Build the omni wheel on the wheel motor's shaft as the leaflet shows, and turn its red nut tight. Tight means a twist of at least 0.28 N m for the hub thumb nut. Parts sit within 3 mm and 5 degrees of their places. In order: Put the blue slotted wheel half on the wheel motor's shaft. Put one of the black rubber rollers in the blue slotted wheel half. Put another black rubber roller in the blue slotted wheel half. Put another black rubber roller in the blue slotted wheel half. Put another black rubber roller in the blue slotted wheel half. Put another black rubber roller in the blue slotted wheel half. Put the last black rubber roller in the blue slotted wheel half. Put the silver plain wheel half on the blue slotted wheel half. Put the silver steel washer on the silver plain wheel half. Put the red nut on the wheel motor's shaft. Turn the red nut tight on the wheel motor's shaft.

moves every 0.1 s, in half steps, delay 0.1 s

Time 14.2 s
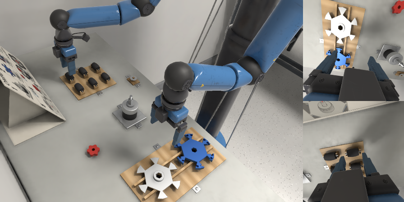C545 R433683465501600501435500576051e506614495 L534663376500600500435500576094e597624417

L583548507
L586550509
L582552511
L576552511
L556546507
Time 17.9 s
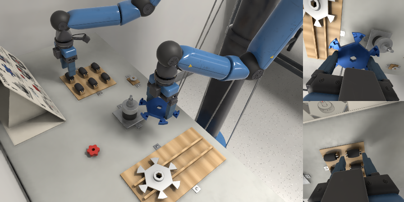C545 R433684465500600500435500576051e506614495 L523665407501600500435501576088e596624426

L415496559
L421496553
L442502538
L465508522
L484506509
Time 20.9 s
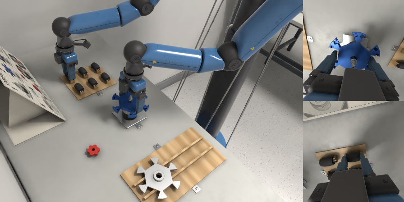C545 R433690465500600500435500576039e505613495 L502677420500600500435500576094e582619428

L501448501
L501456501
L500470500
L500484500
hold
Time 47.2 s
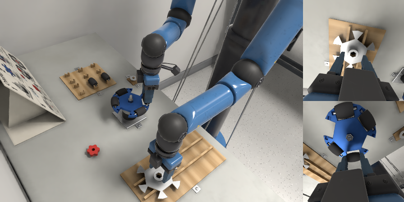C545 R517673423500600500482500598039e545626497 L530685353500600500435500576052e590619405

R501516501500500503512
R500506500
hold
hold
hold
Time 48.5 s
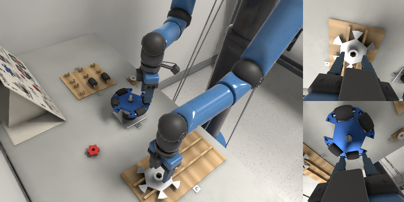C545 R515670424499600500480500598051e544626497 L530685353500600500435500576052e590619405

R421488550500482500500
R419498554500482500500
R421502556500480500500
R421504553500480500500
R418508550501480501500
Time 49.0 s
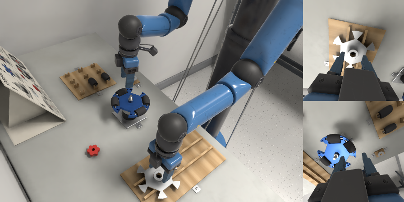C545 R492666439501600499463501593051e539626500 L530685353500600500435500576052e590619405

R418520547501480501500
R421532547501480501500
R424540547501480501500
R425544546501480501500
R431546543500482503500
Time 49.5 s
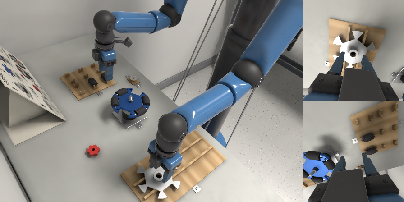C545 R473672450501600500447500585051e534625500 L530685353500600500435500576052e590619405

R442546538499482501500
R463540524500486500500
R481532509501492501500
R494518503
hold
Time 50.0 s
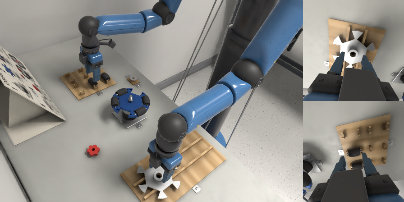C545 R460684458501600500436500577051e528624500 L530685353500600500435500576052e590619405

hold
hold
hold
R500512503500498500500
R498524504
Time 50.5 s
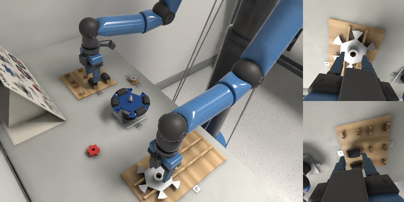C545 R460685459500600500435500576051e528624500 L530685353500600500435500576052e590619405

R498528504
R499522501499500501479
R501514501
R501506501
hold
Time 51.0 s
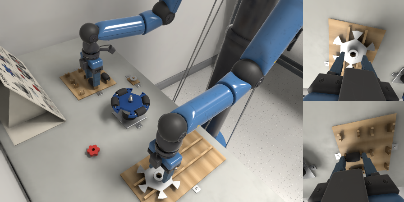C545 R459690459500600500435500576051e528624500 L530685353500600500435500576052e590619405

R500500500
hold
hold
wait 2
R500486500500498500500
R500470500500496500500
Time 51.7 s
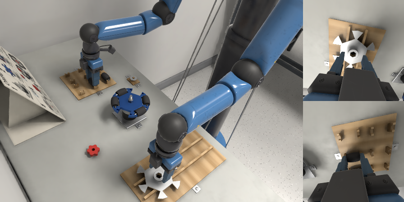C545 R459690459500600500435500576039e528624500 L530685353500600500435500576052e590619405

R510448493500492500500
R524432485500488500500
R546436476501482499500
R566446468501478499500
R577454462500476500500
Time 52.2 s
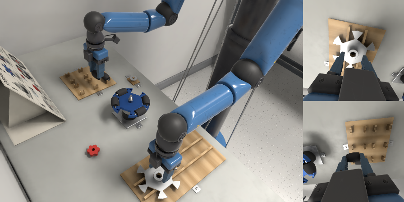C545 R466675455500600500427500568039e531625500 L530685353500600500435500576052e590619405

R582460461499476499500
R583466457500478497500
R583472454501478499500
R586486454501476499500
R588498456499476499500
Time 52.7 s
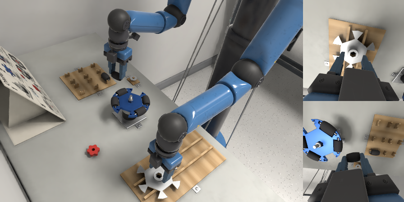C545 R491666443499600501412499548039e541627502 L530685353500600500435500576052e590619405

R582506458499478499500
R573510464499480499500
R547518474499486499500
R522522488500492500500
R506516497
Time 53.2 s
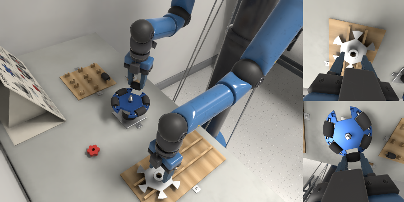C545 R507669435500600500406500534039e545627503 L530685353500600500435500576052e590619405

hold
R500500500499500499500
hold
hold
R501510499
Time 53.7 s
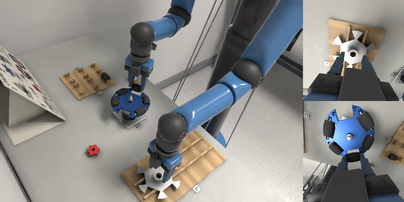C545 R507670435500600500406500534039e545627503 L530685353500600500435500576052e590619405

R501520499
R500524500
R500522500500498500515
R500512500500498500512
R500504500
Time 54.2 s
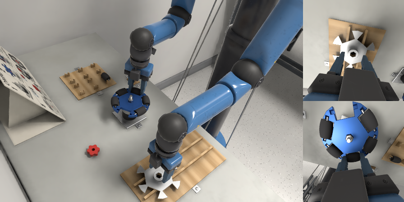C545 R507675435500600500406500533039e545627504 L530685353500600500435500576052e590619405

hold
hold
hold
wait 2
R500486503
R496474507500502500500
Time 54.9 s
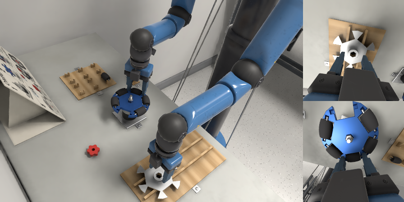C545 R507675435500600500406500533051e545627504 L530685353500600500435500576052e590619405

R477476525500510500500
R453482547500518500500
R437490562500524500500
R432500567501526501500
R432512567501528501500
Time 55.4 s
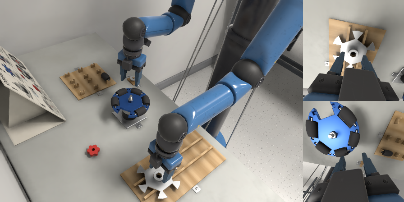C545 R496670445500600499411501546051e545628507 L530685353500600500435500576052e590619405

R432520567500528500500
R433528566500528500500
R437534565501528501500
R442538561503526500500
R449538554501524501500
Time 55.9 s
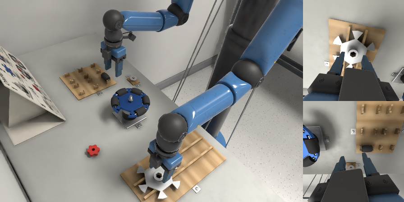C545 R479676461501600499425501566051e543628508 L530685353500600500435500576052e590619405

R467536534501518501500
R484530515501512501500
R494516506
hold
hold
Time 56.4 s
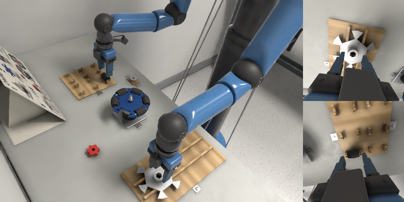C545 R471685470500600500435500576051e541627508 L530685353500600500435500576052e590619405

hold
R500512500
R501522499
R501524499
R500520500500502500479
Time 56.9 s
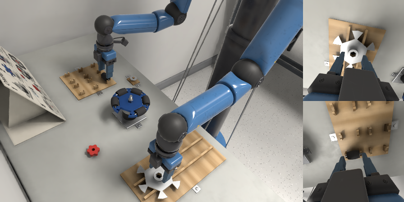C545 R472688469500600500435500576051e541627508 L530685353500600500435500576052e590619405

R499514501
hold
hold
R500500500
hold
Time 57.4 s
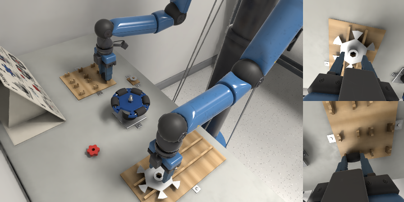C545 R472690470500600500436500577039e541627508 L530685353500600500435500576052e590619405

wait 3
R501484499500498500500
R503464497500494500500
R509440483500490500500
R515422464500486500500
R523422440500484500500
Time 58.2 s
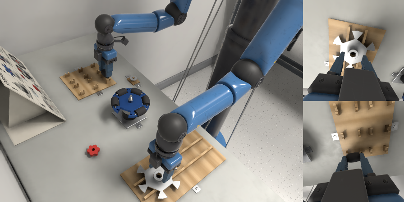C545 R472683468500600500433500574039e541627508 L530685353500600500435500576052e590619405

R530432422500482500500
R533440416501480499500
R532444415500478497500
R532456406499480499500
R535470401499480499500
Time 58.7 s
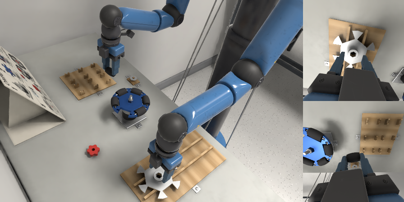C545 R481663445500600501419500559039e536625498 L530685353500600500435500576052e590619405

R538486398499478499500
R540496396500480500500
R540502396500480500500
R537504402497480500500
R532518417497482500500
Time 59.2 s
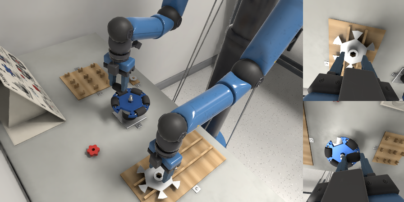C545 R492661417500600501409499542039e532620482 L530685353500600500435500576052e590619405

R526534437497486500500
R515538464499492499500
R506534486500496500500
R500520497499498501500
hold
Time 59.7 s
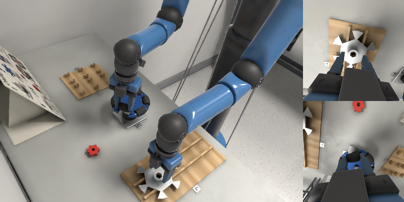C545 R497669405500600501406500534039e532618476 L530685353500600500435500576052e590619405

hold
hold
R501506501
R501512504
R501518504
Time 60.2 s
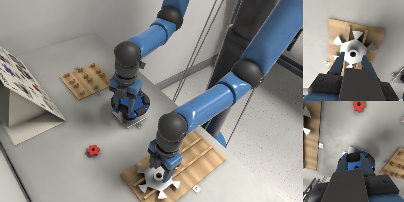C545 R497670406500600500406500534039e533618477 L530685353500600500435500576052e590619405

R500520503
R500518503
R500514503500500500515
R500508500500500500512
R500506500
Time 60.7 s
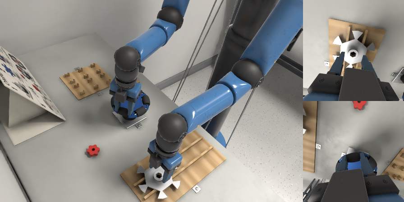C545 R497675406500600500406500534039e533619478 L530685353500600500435500576052e590619405

hold
hold
hold
hold
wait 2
R501488501 L500510497501500499500
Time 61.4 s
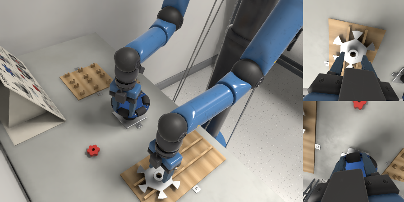C545 R497675406500600500406500534051e533619478 L530685353500600500435500576052e590619405

R501476501 L500522497
R501472501 L499526499
R500474500 L500524500500500500474
R500484500 L500516500
hold
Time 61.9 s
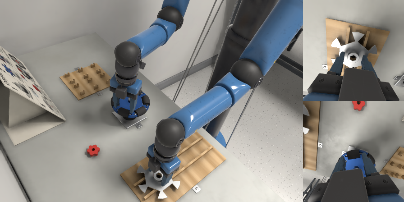C545 R497670406500600500406500534051e533619478 L530691352500600500435500576052e589618404

hold
L501500501
hold
hold
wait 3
R503488509500500500495 L500486500
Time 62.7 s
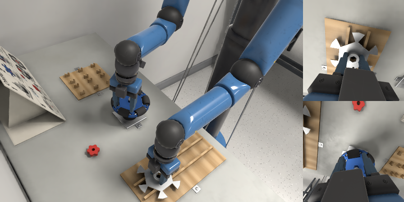C545 R497670406500600500406500534051e533618477 L530691352500600500435500576035e589618404

R504476521 L498468504
R506480552 L492444518
R509490585500500500505 L485428539
R511496605500500500515 L476428564
R510496612 L471438583
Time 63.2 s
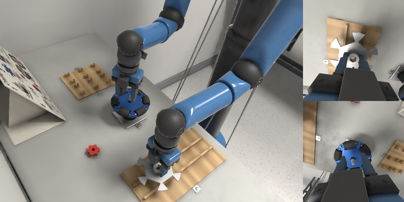C545 R498666420500600500406500534046e538624491 L527679358500600500435500576035e590620409

R508496613 L464448587
R508500611501500499500 L461454587
R510514606501500499503 L462462588
R511530605503500500486 L464468592
R512550597 L462480597
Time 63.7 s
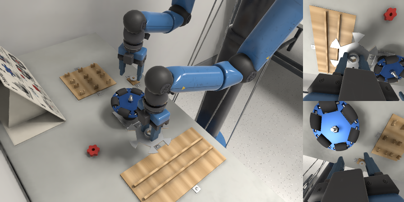C545 R500666447500600499406501533061e547628509 L518667379500600500435500576035e589621415

R512566585 L461490598
R512572580500500500500 L461496598
R509568574 L462498597
R507554551 L464500592
R504538524 L465500583
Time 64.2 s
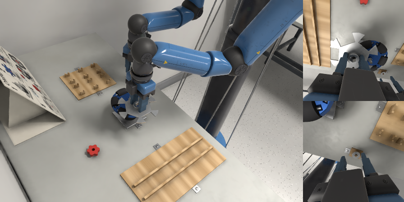C545 R503685472501600500406501533046e564626525 L507664409501600500435501576035e583620425

R501520507 L474504560
R500506500 L486508535
L494506514
hold
hold
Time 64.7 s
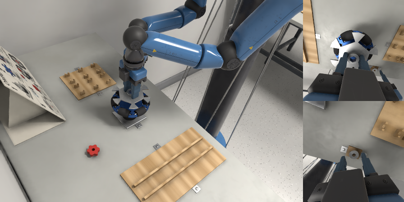C545 R503688474500600500406500533046e564626525 L502666420500600500435500576035e580618428

hold
L501508501499498499500
L501518501
L501524501
L500526500
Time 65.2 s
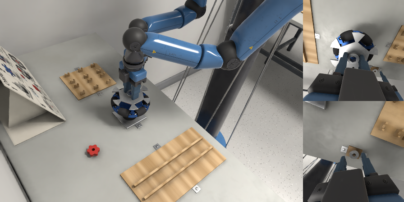C545 R503688474500600500406500533046e564626525 L502668420501600500435501576035e580619428

L501522499
L501518499
L501516501
L501514501
L503506500
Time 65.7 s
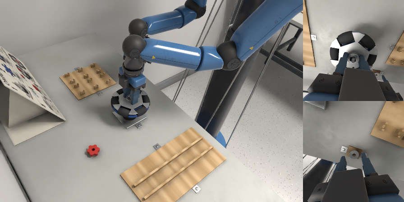C545 R503688474500600500406500533046e564626525 L502674420501600500435501576035e581619428

hold
hold
R500510500 L503502500500500500517
R499520499
R497522500
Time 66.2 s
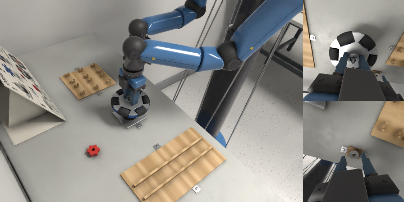C545 R503690474500600500406500533046e564626525 L502675420500600500435500576035e581619428

R497520500500500500476
R499514499
L499498501
L499486501
R501500501 L497470500
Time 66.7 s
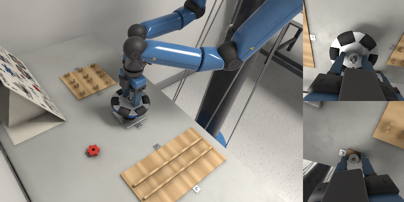C545 R503694473500600500406500533031e563627524 L502674420501600500435500576052e581619428

L499462499
L501466499
L500480500
L500492500
hold
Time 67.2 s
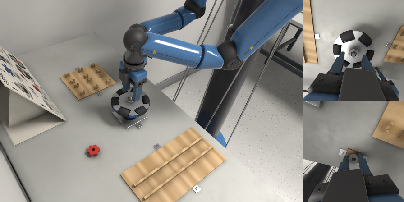C545 R503694473500600500406500533031e564626524 L502667420500600500435500576052e580619428

hold
R500486500 L509500486
R500468497 L519500468
R502446487 L533498444
R501430472 L544496425
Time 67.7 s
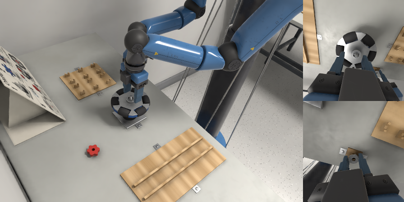C545 R503690473500600500406500533031e564626525 L504667417501600500435500576052e582619427

R498428452 L553498411
R499434435 L556500405
R499440424 L555500404
R498446416 L554500405
R497458412 L556502408
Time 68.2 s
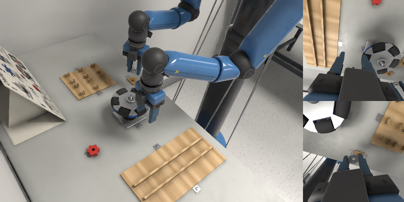C545 R503672459500600500406500533031e555628518 L518666393500600500435500576052e591622420

R498468408 L558500410
R498480405 L555498415
R498490402500500500500 L550500422
R498498405 L537500440
R498502416 L524498461
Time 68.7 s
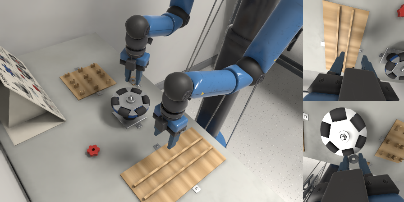C545 R503665431500600501406500533031e541626495 L534666368500600501435500576052e597623414

R499508443 L512498481
R501512469
R500508489 L500498503
hold
hold
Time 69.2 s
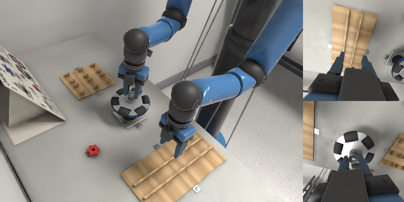C545 R502667420500600501406500533031e538624489 L536666364500600500435500576052e597623413

hold
R499506501
R497512503501500499500
R497514503
R499514501
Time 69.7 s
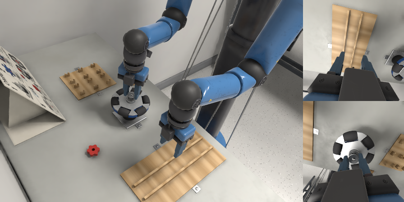C545 R502669420501600501406500533031e538624489 L536666364501600500435500576052e597623413

R500518503
R499516501
R501510501
hold
hold
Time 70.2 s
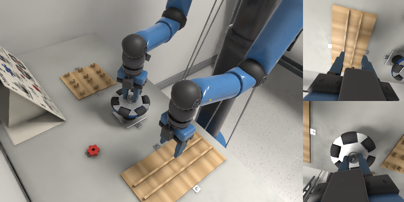C545 R502672420501600501406500534031e538624490 L536666364501600500435500576052e597623413

R501500501500500500515
hold
hold
hold
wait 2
R499498499
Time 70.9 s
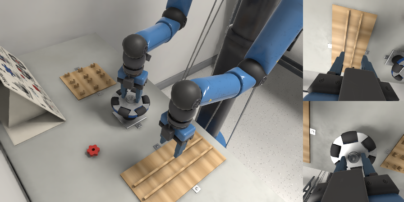C545 R502672420500600501406500534046e539624490 L536666364501600500435500576052e597623413

R499486499
R497472503
R485468525
R470472550
R458484570
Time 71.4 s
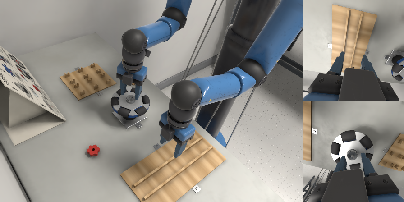C545 R500668422500600501406500534046e538624491 L536666364501600500435500576052e597623413

R451494582
R448500588
R448502588
R448502588
R448500588
